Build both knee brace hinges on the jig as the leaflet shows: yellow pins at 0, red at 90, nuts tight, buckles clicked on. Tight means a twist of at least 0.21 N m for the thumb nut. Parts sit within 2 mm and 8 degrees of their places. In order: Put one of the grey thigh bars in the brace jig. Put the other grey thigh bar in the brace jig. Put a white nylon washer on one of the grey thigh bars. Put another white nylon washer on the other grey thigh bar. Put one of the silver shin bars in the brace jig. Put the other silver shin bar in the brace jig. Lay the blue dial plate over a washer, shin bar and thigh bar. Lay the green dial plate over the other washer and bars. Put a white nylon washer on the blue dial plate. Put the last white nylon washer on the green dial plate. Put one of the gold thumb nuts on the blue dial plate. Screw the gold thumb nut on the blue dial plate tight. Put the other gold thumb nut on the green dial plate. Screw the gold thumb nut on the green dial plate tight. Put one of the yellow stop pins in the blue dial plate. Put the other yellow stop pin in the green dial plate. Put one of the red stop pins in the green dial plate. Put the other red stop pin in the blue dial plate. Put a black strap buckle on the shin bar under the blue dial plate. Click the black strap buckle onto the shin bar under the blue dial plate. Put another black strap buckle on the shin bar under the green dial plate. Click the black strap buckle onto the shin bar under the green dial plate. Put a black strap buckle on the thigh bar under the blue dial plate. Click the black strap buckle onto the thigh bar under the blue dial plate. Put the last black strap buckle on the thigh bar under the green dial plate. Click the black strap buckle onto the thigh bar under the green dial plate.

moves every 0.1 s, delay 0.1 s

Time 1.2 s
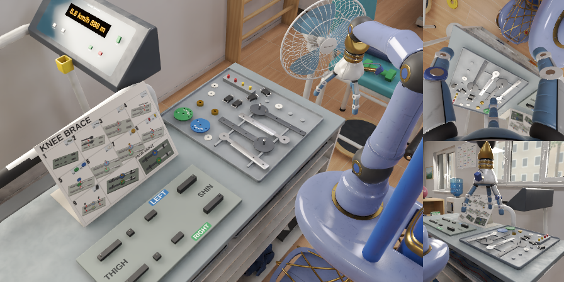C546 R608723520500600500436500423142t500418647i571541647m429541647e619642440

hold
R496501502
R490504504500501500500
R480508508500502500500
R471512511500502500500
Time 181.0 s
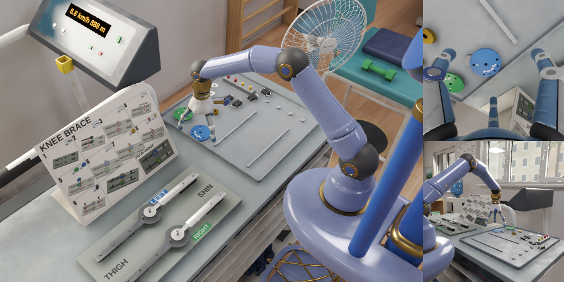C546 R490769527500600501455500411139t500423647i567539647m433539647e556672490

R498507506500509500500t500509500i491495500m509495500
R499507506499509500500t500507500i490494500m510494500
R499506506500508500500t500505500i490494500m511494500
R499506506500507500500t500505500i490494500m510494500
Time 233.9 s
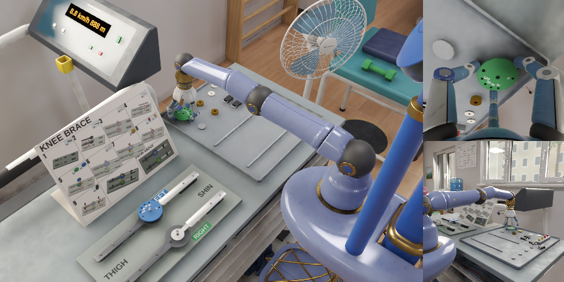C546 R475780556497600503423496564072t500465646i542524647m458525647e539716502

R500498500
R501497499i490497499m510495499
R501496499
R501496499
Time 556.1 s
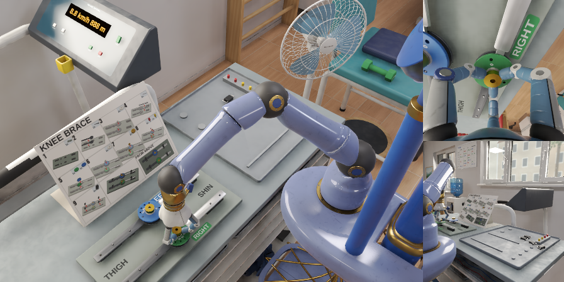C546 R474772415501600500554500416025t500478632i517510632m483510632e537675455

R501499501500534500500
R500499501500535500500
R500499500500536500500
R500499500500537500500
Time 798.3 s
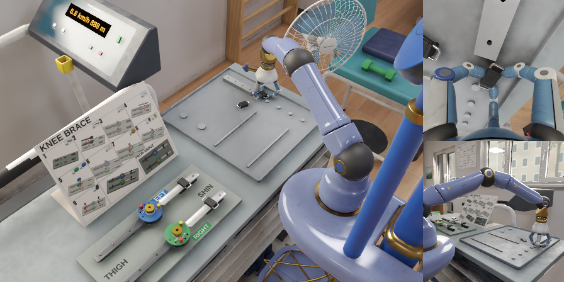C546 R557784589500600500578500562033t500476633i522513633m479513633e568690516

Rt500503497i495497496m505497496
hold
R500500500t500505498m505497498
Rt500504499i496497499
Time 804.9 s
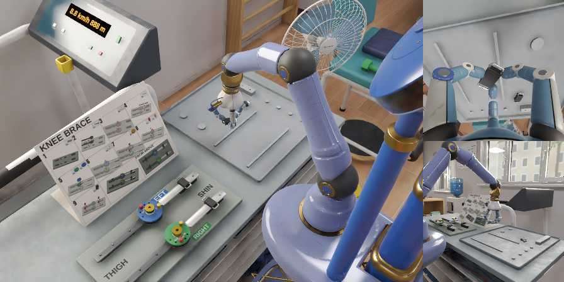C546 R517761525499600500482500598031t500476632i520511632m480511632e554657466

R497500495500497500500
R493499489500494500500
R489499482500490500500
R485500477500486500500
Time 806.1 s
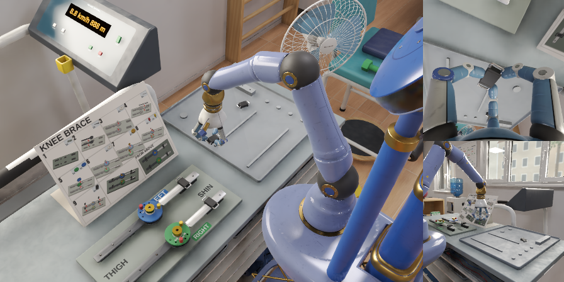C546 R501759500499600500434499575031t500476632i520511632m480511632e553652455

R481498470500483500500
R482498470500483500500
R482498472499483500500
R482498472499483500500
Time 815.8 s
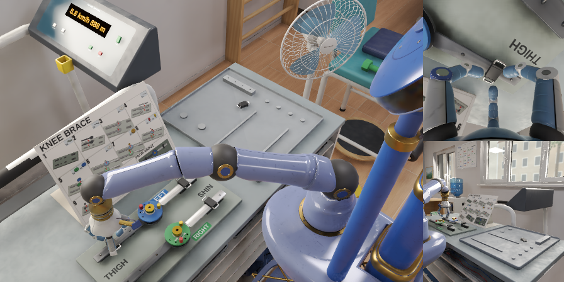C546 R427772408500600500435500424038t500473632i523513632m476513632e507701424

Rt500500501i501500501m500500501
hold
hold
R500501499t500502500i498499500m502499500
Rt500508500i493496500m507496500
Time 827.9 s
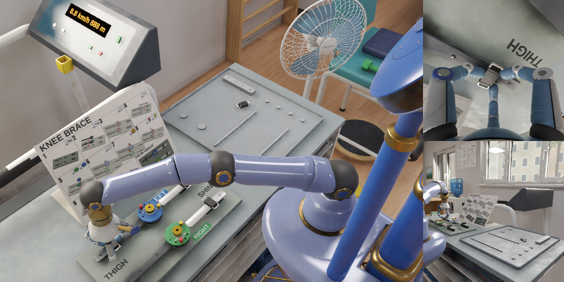C546 R425776407500600500435500424029t500475632i519511631m482511632e506706422

hold
R500499500
Rt500507496i500495499m501496498
hold
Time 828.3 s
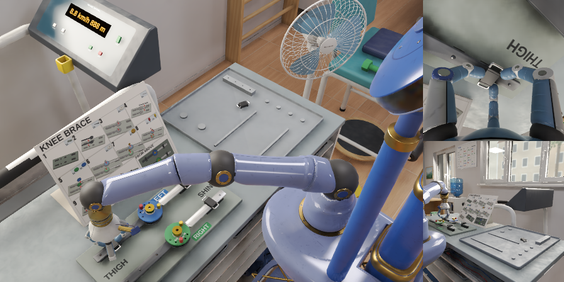C546 R426776407500600500435500424029t500475632i519511631m481511631e506706422

Rt500506497m501496499
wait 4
R500498500
hold
R500498501
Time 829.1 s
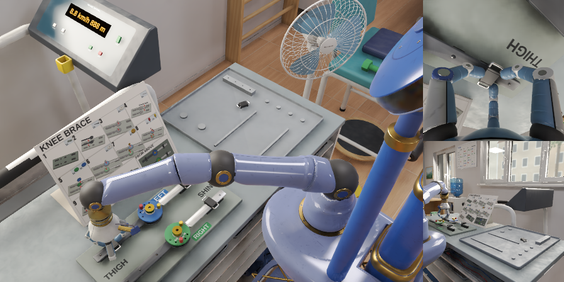C546 R426776407500600500435500424029t500475633i519511631m482511632e506706422

R500497501t500507496i498495499m502495498
Rt500508495i498495498
R500497500
Rt500507496
hold
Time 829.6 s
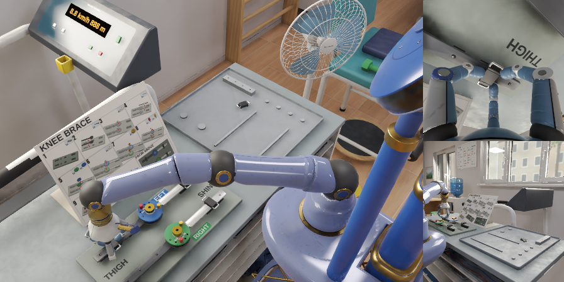C546 R425776407500600500435500424029t500475633i519511631m482510632e506706422

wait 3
R500500500
hold
R501501500
R501502500
hold
R500500500
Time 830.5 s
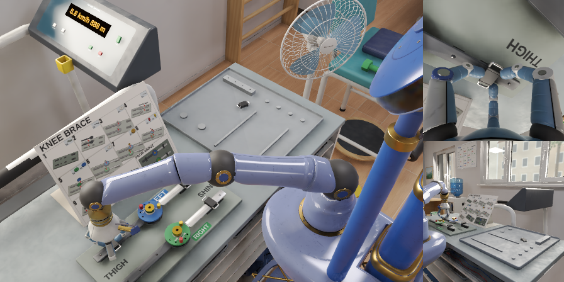C546 R425776407500600500435500424029t500475633i519510631m482510632e506706422

hold
R501501500
hold
hold
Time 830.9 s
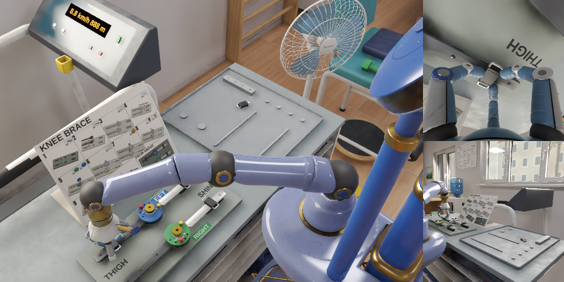C546 R425776407500600500435500424029t500475633i519510631m482510632e506706422

Rt500506497i499496500m501496499
Rt500502499i500499500m500499500
R500500501t500499500i501500500m499500500
Rt500499500i501501500m499501500
Rt500498500i502501500m498501500
hold
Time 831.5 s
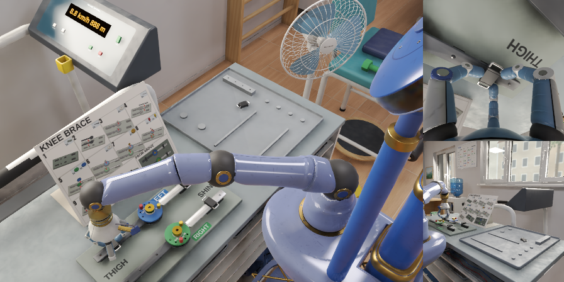C546 R426776407500600500435500424032t500473633i520512631m481511632e506706422

Ri502500500m498500500
Rm499500500
Rt500498500i502500500m498501500
Ri503501500m498501500
hold
R500499500i501501500
Ri501501501m498501501
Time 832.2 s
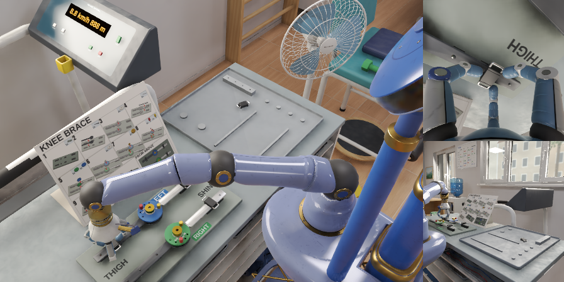C546 R425776407500600500435500424038t500471633i524513631m478513632e506706422

hold
R501498500i502501501m497502501
R501495500
R500492501
R500490500
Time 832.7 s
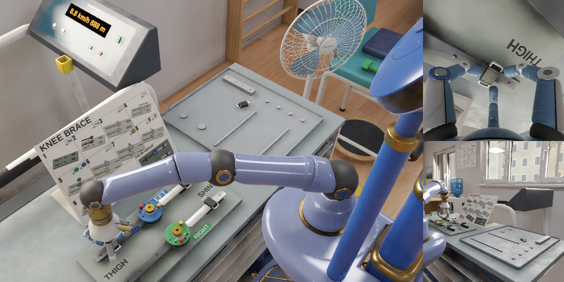C546 R426775407500600500435500424042t500470633i525514632m475514633e506705422

R500490500
R500491500
R500493500
hold
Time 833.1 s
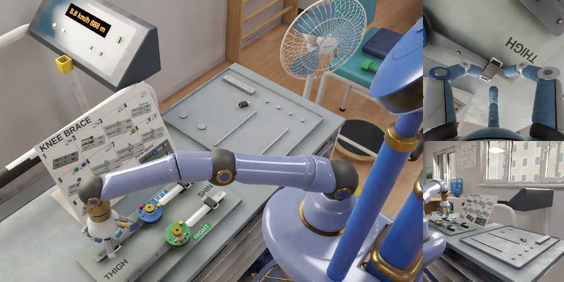C546 R425771407500600500435500424042t500470633i525514632m475515633e506704422

hold
hold
R501496501
R501491501
R502485501
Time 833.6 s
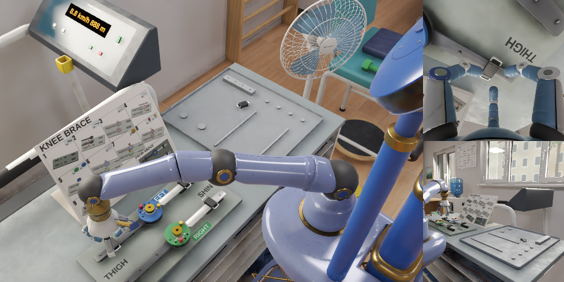C546 R426770407500600500435500424042t500470633i525514632m475515633e506704422

R503481501500501500500
R506479504500502500500
R509481508500503500500
R516485516500506499500
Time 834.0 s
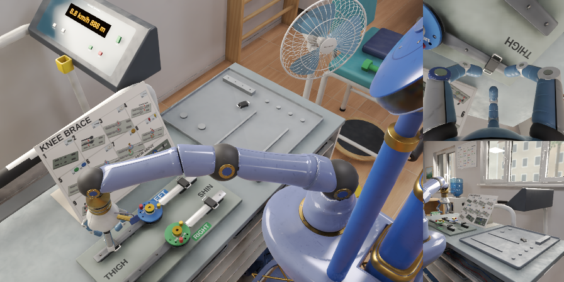C546 R427763408500600500434500425042t500470633i525514632m475515633e508698423

R522489523500509499500
R527493528500511500500
R529495531500512500500i501501501
R529496533500513499500
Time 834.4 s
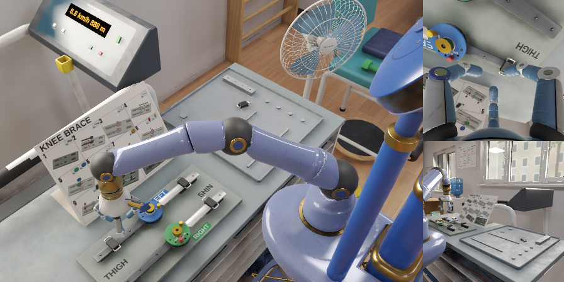C546 R436758417500600500425500433042t500470633i525514632m475515633e515681431

R530497534500513499500
R530497533500513499500
R530496532500513500500
R529496532500513500500
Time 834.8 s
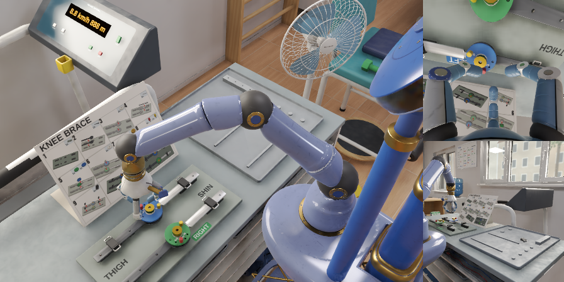C546 R449757432500600500414500449043t500470633i526515633m475515633e526668439

R528496532500512499500t500499500m499500500
R528497534500513499500
R529498536500513499500
R529500536500513499500
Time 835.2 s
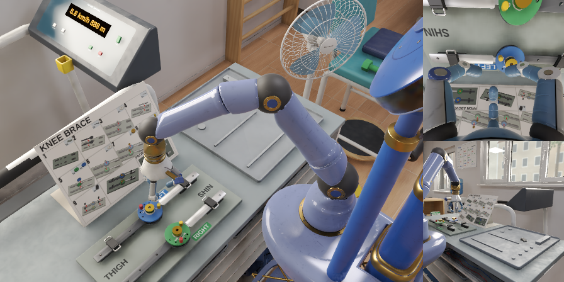C546 R461755446499600500406499467044t500470633i526515633m474515633e537659444

R527502537500514499500
R526502537500514499500
R526501538500514500500
R526500537500514500500
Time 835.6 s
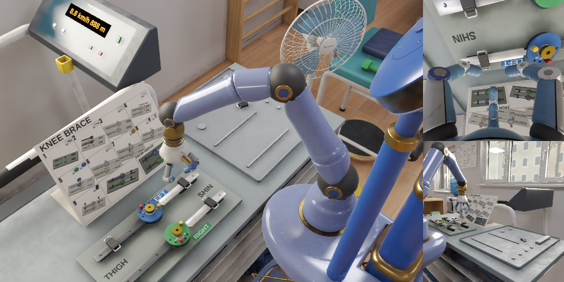C546 R474756463499600500401499488044t500470633i526515633m474515633e545655448

R526500538500514499500m500501500
R525501538500514499500
R525502538500514499500
R525502536500514500500
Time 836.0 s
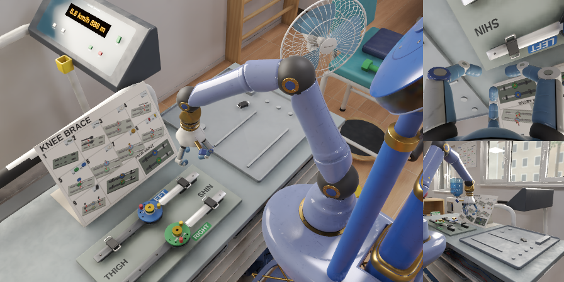C546 R485756479500600500400500509044t500470633i526515633m474515633e550653451

R526501536501514500500
R527500536501514500500
R528500536500514499500
R526502536500513499500
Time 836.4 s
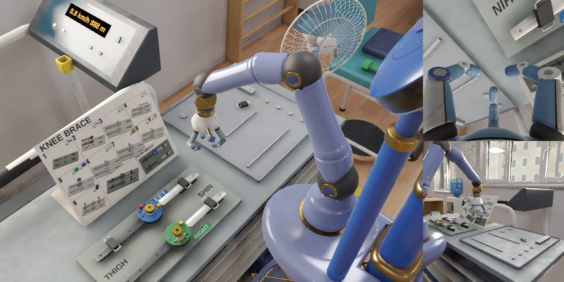C546 R497757495499600500405499530044t500470633i526515633m474515633e554652455

R523503537500513500500
R522503538501513500500
R521505538501513500500
R519506539500513500500
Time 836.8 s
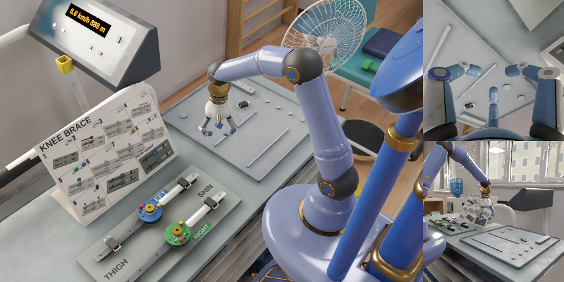C546 R507758511500600500413500549044t500470633i526515633m474516633e556653461

R518507541500512500500
R517507542501512500500
R516507540501512500500
R515506540501512500500
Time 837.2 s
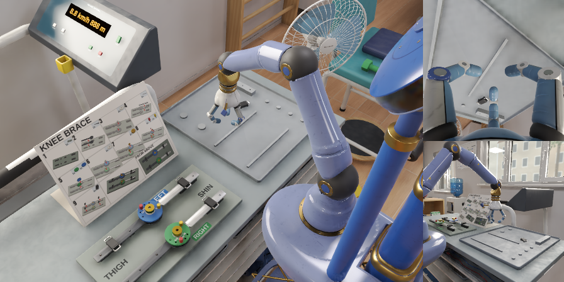C546 R515761529500600500423500564044t500470633i526515633m474516633e555658470

R515505540501512500500
R516504540501512500500
R517505540501512500500
R517506539501512500500
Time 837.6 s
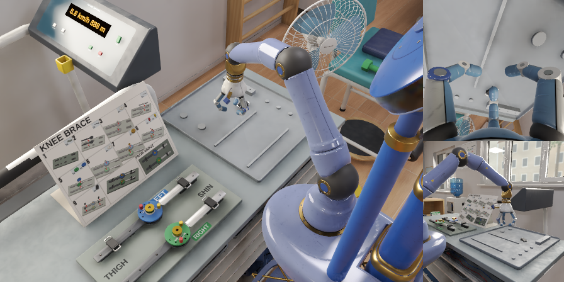C546 R522763547500600500436500577044t500470633i526515633m474516633e555666480

R517507539500511500500
R516509536500510500500
R514511532501508501500
R510513525501506501500
